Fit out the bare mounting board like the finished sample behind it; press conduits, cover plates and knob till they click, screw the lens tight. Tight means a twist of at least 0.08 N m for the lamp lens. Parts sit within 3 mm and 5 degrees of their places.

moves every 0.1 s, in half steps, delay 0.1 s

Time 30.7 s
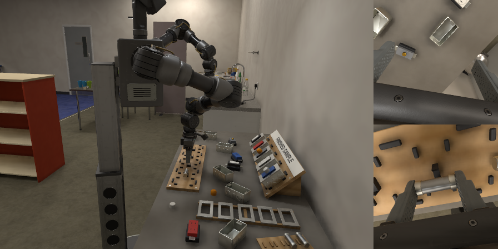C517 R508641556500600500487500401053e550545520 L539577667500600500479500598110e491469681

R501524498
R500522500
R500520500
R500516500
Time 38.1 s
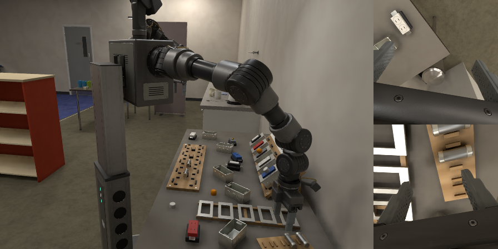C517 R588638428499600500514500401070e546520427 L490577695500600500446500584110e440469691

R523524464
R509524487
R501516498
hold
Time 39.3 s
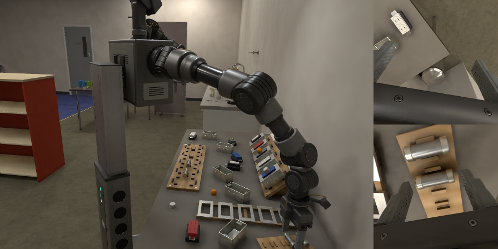C517 R592648422500600500514500401070e553529434 L490577695500600500446500584110e440469691

R500512500
hold
hold
R500500500500500500472
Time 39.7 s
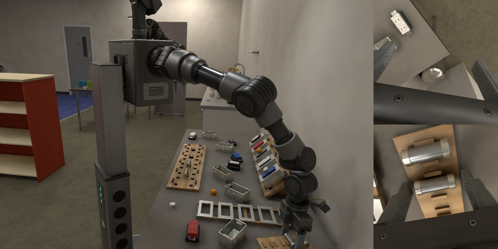C517 R592651422500600500514500401070e554532436 L490577695500600500446500584110e440469691

hold
hold
R499500502
hold
hold
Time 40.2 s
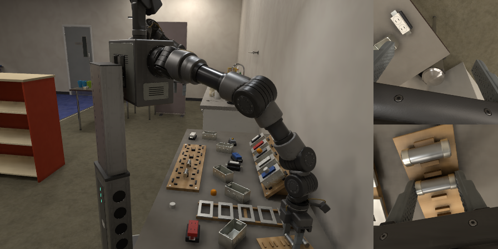C517 R593651422500600500514500401053e554532436 L490577695500600500446500584110e440469691

hold
hold
R499476502
R496450507
R483436534500502500500
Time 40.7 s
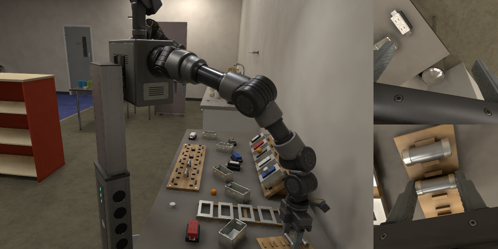C517 R592650423500600500514500401053e553530435 L490577695500600500446500584110e440469691

R464438565502504501500
R451452590502506501500
R447470599
R447488603499504502500
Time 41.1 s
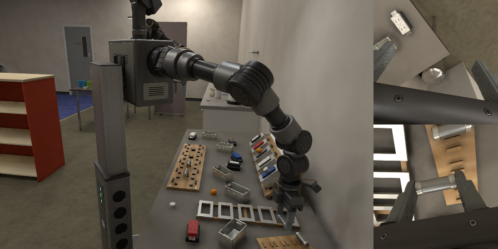C517 R587638434500600500512500401053e547521427 L490577695500600500446500584110e440469691

R449496604499506502500
R447498603502506501500
R445498602502506501500
R442496603
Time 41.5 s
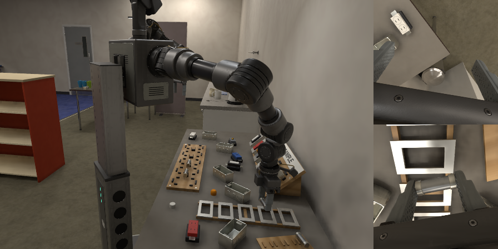C517 R577636455500600500508500400053e547520427 L490577695500600500446500584110e440469691

R443496606500504500500
R447496603500506500500e542518544
R448498601e548520552
R451496603500504500500
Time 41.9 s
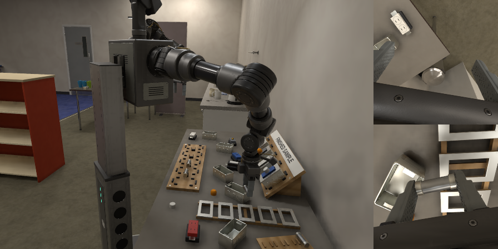C517 R565635476500600500505500400053e553523433 L490577695500600500446500584110e440469691

R448496601499504502500
R446496605502506501500
R447496603502506501500
R444496604500506500500
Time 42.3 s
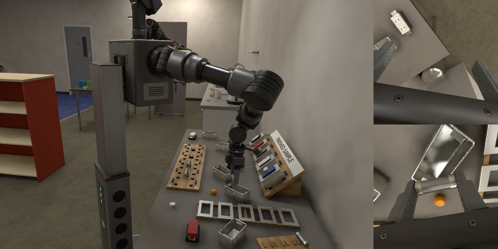C517 R556635497500600500501500400053e563529447 L490577695500600500446500584110e440469691

R447494603e553534629
R446494605499504502500e547532641
R446494605499506502500e538526653
R444496604500506500500e528520660
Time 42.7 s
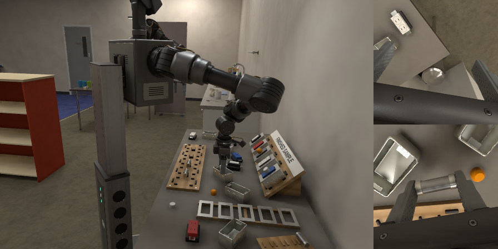C517 R545634518500600500498500400053e574537471 L490577695500600500446500584110e440469691

R444496604500506500500e514514665
R445496602e499516655
R444494604500504500500e487514653
R446494605500506500500e477502650
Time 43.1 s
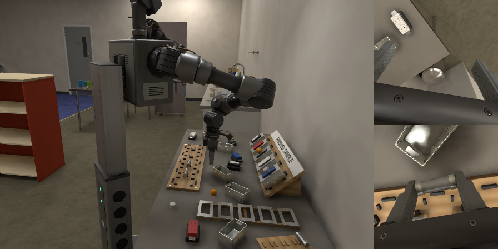C517 R534633539499600500494500400053e578540503 L490577695500600500446500584110e440469691

R446496605500506500500e470484651
R448498606500506500500e460478644
R446498605e453486626
R449502600500504500500e450502600
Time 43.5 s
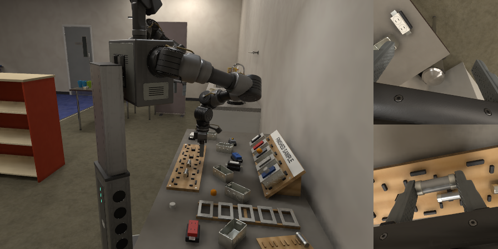C517 R524632561500600500491500400053e572539534 L490577695500600500446500584110e440469691

R451510592502504501500e449512582
R461524572502504501500
R471534552502504501500
R486534527
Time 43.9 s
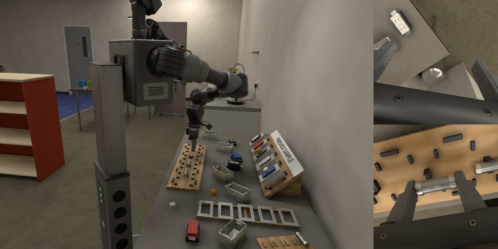C517 R514634579499600500488500401053e562541551 L490577695500600500446500584110e440469691

R495528509
R503516499501500498500
R501506498
hold
